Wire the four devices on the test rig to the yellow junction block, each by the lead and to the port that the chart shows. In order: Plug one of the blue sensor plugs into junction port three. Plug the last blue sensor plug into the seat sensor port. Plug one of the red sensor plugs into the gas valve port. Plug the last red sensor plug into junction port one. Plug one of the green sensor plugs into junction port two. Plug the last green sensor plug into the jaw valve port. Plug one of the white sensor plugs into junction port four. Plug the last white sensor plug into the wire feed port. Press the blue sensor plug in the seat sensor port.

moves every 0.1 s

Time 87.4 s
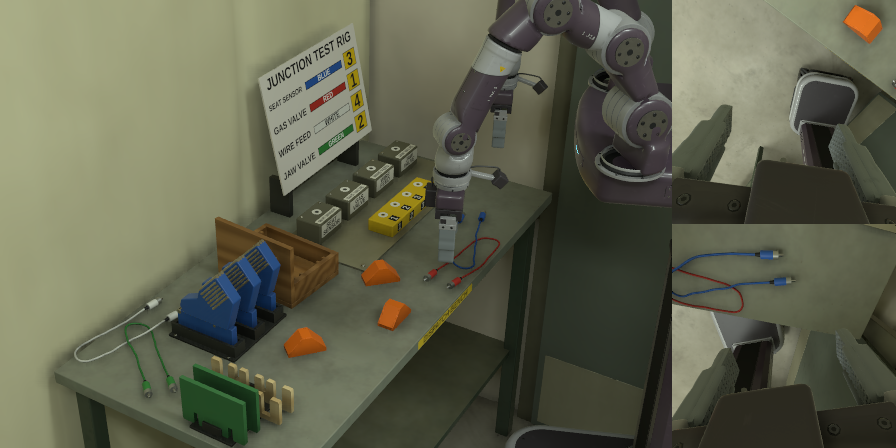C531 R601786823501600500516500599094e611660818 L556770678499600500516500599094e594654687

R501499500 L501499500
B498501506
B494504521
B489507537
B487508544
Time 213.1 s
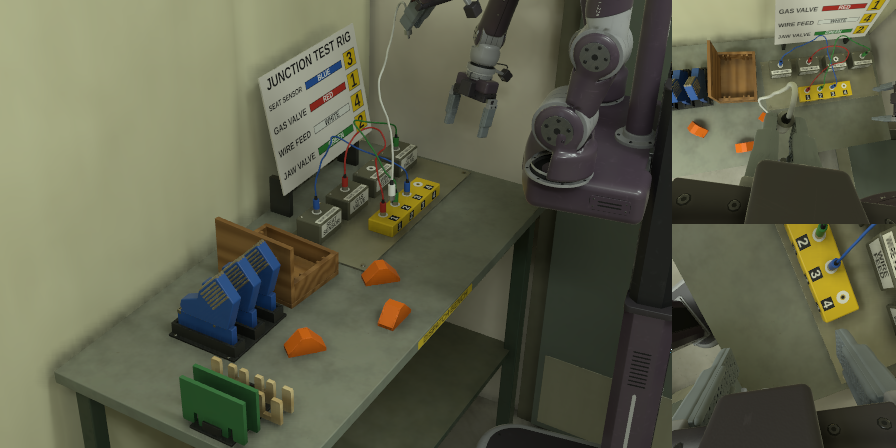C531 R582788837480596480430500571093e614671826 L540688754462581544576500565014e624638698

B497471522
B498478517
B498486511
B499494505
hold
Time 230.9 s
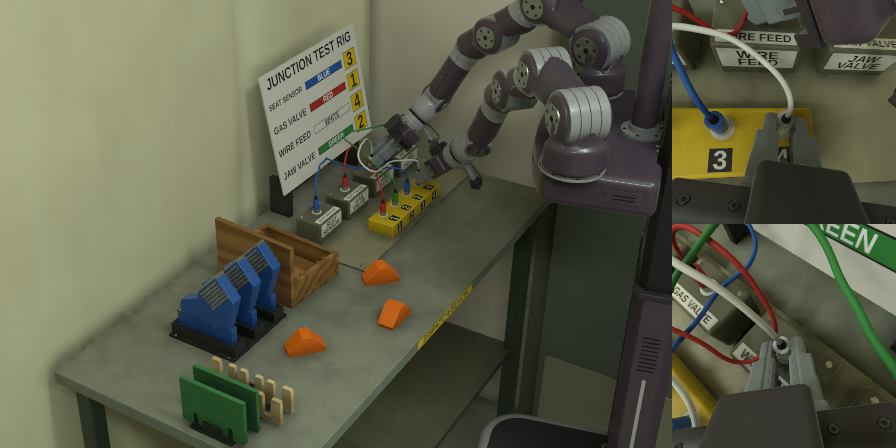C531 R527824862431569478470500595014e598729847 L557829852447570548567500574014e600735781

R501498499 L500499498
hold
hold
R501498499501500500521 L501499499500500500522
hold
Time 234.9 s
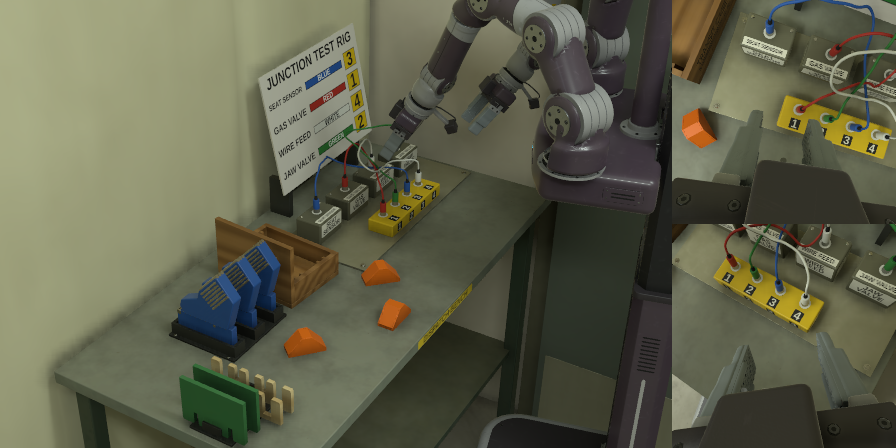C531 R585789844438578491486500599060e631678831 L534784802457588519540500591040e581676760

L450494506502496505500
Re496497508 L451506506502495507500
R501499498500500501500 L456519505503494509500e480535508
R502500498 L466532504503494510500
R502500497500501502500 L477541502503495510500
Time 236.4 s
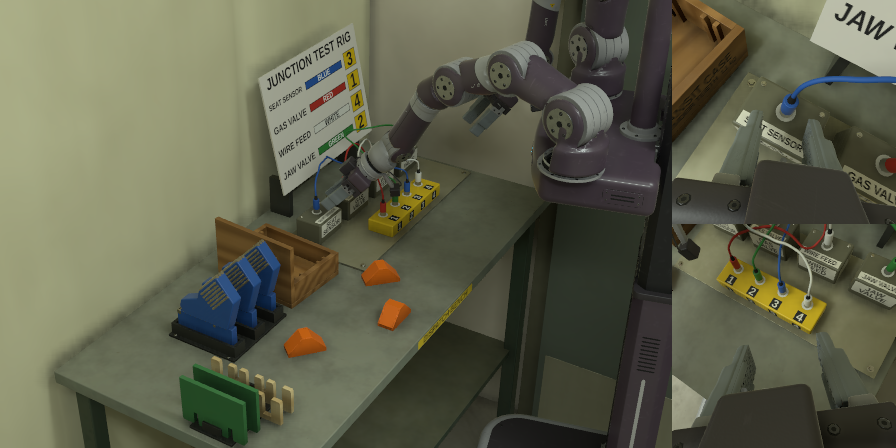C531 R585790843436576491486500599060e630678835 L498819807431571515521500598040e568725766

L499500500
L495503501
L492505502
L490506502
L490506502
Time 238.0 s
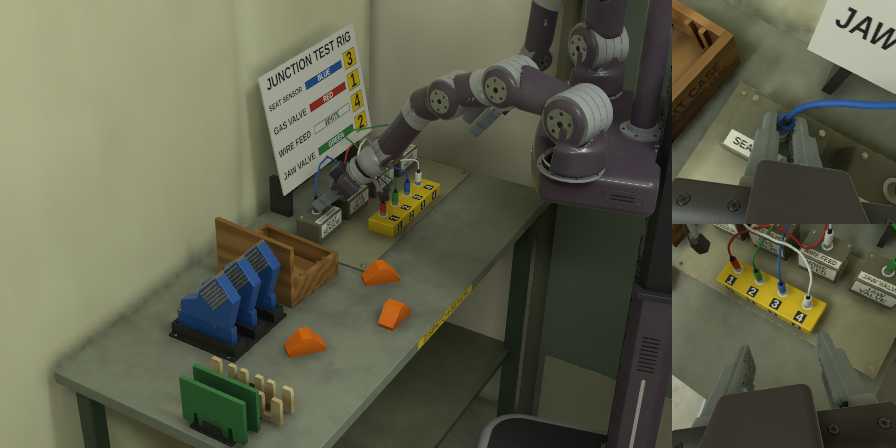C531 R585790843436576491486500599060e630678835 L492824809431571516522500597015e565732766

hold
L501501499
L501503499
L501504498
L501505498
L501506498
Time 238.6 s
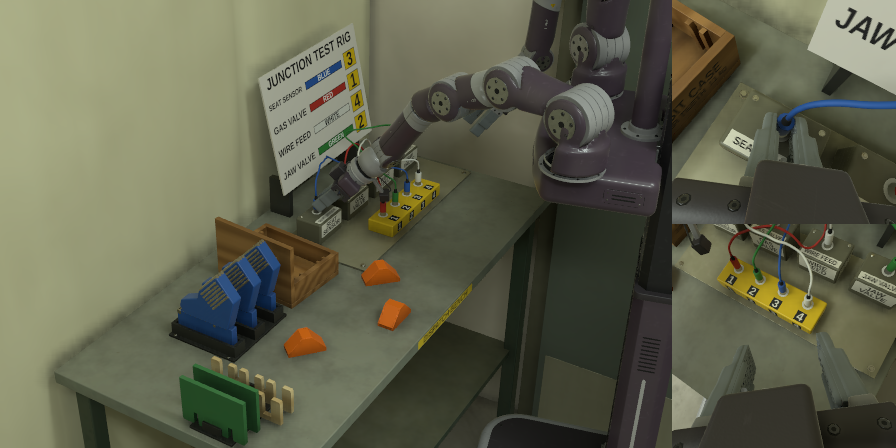C531 R586790843436576491486500599060e630678835 L492824809430570516522500598015e566733766

L502507498500500499500
L502508498
L502509498
hold
L501508498
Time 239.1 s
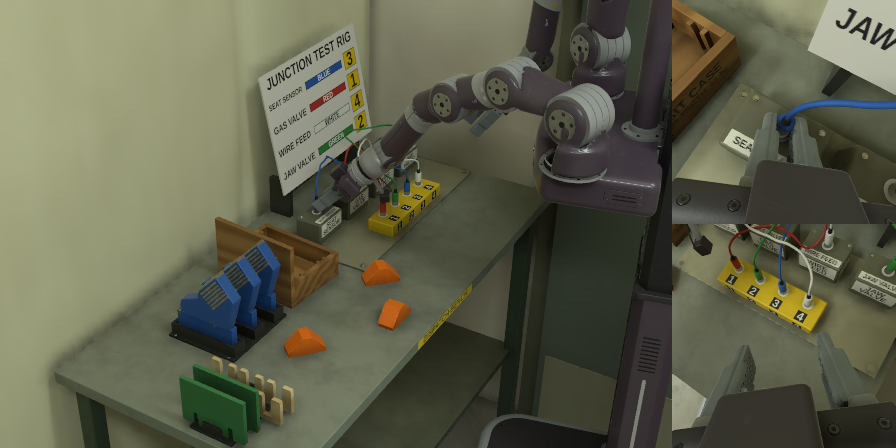C531 R586790843436576491486500599060e630678835 L492824809429569516522500598015e566734765

L501505499
L501502499
L501500499
L501498499
hold
hold
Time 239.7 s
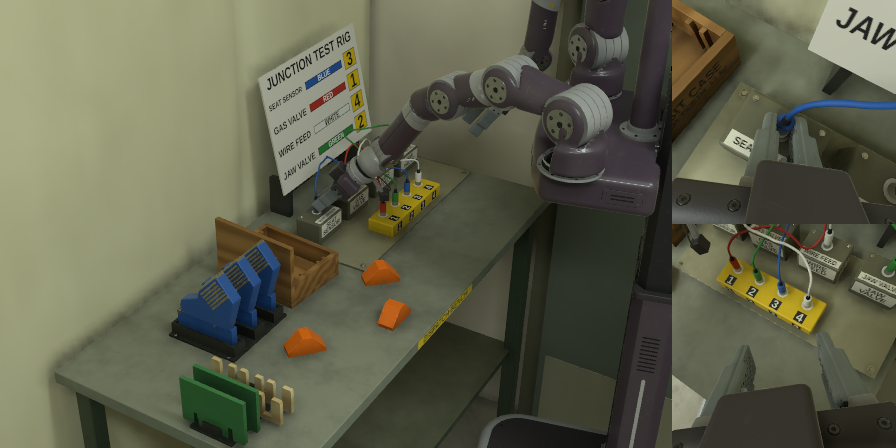C531 R585790843436576491486500599060e630678835 L492824809431571515522500598015e566733766

hold
hold
L501497499
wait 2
L501497499500500500521
hold
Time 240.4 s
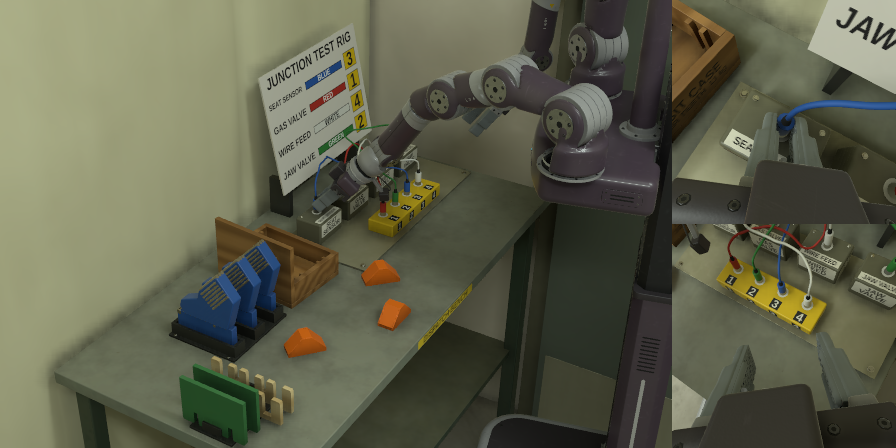C531 R585790843436576491486500599060e630678835 L492824809431571516522500598015e566732766

hold
hold
L501499498
L508492497
L517481495
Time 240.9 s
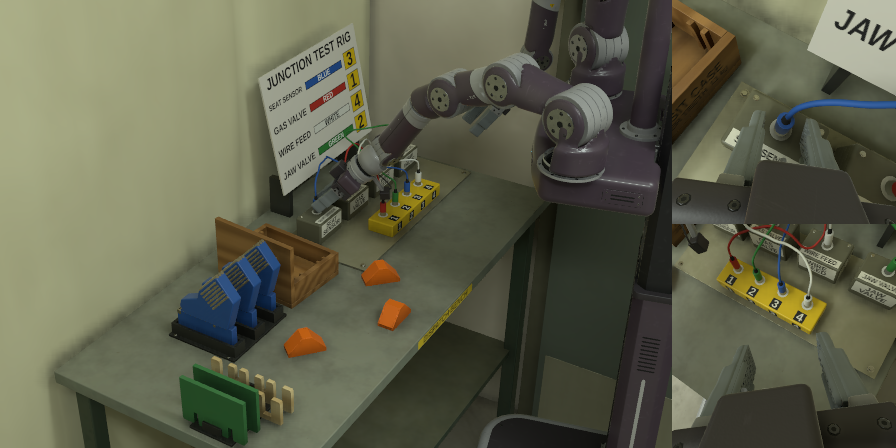C531 R585790843436576491486500599060e630678835 L493822809431571516522500598036e566730766

L527470493
L534462491
L537459490
Re500500499 L537459489500499500500e520450498
L536460488500500499500
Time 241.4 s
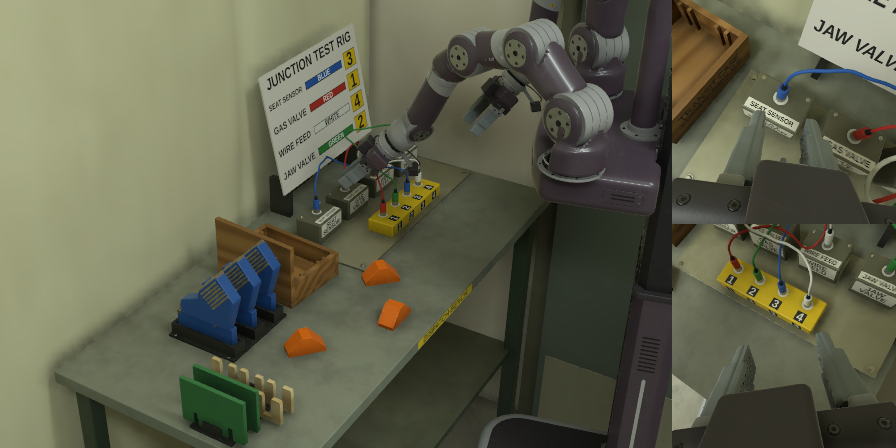C531 R585790843436576491486500599060e630678835 L511802805431570516522500597036e576705764

L536461487499501497500
R501499499500499499500 L540467484497503492500
L546475481496505488500
L551486482495507485500
R501499498501501500500 L554495486494509484500
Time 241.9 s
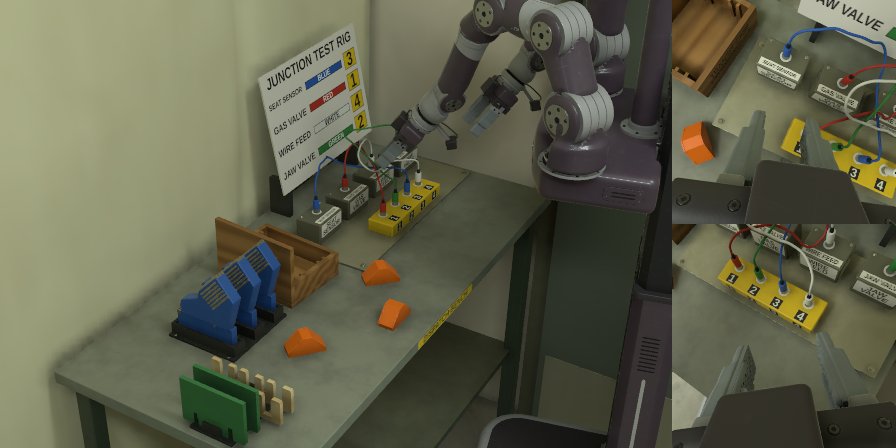C531 R585790843437577490485501599060e630678835 L533787798444581518530500595036e586681758

R501499498501502500500 L554501494495510486500
R502499498500503500520 L552506499495510488540
R501499498500503501500 L543506500496509491540
L532504499497507494540
R501499498500501500500 L519502499498504496540
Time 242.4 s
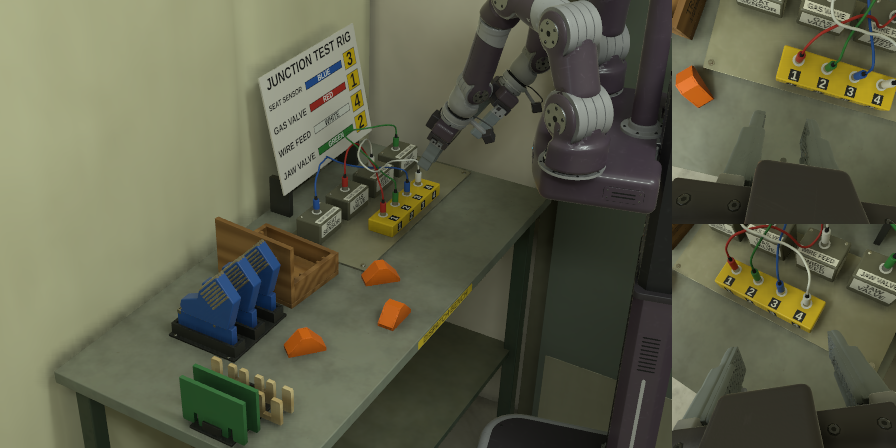C531 R586790843436576493489500599080e631678833 L557789797462590519545500589040e593674758

L507501498499502498540
hold
hold
L501499499
hold
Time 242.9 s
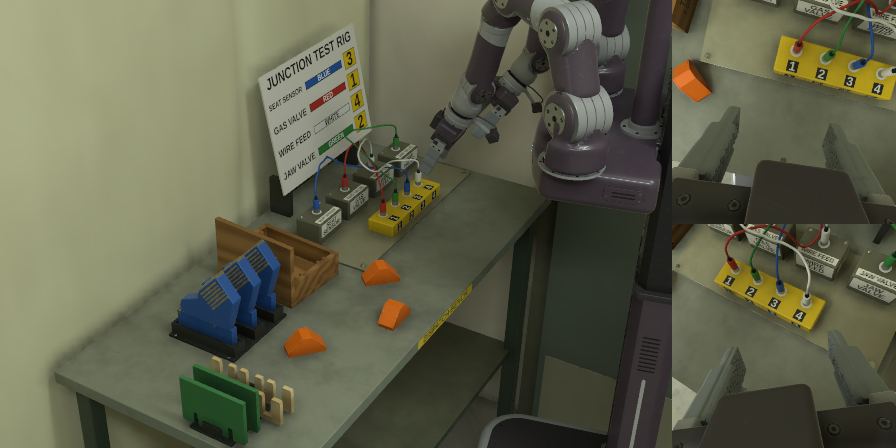C531 R586790843436576493490500599080e631678833 L559789797464591519547500588080e594674759

hold
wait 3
R500499498 L500500498
L500501498
hold
hold
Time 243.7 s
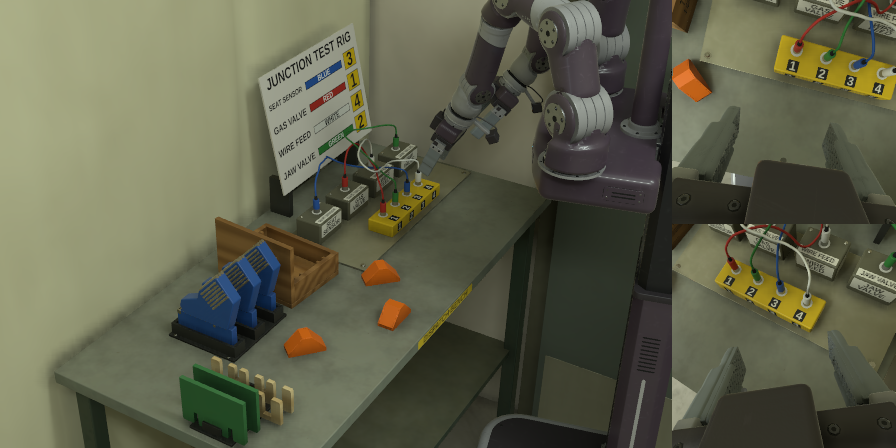C531 R586790843436576493490500599080e631678833 L559789797464591519547500588080e593674759

hold
hold
hold
hold
hold
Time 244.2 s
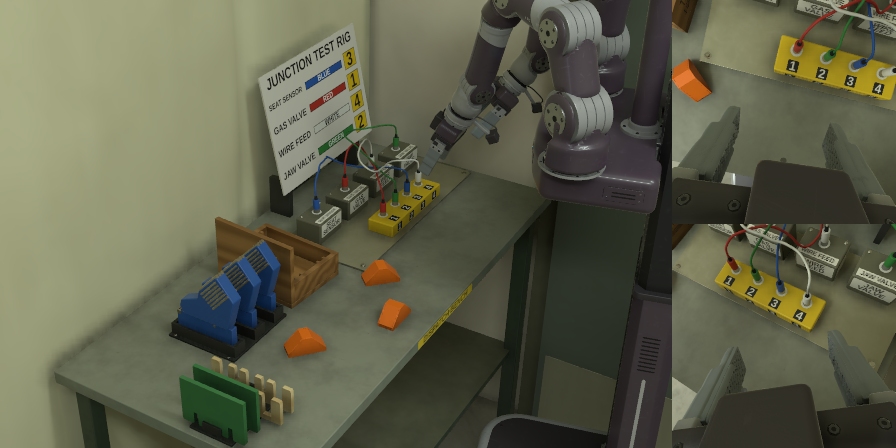C531 R586790843436576493490500599080e631678833 L559789797464591519547500588080e593674759

done
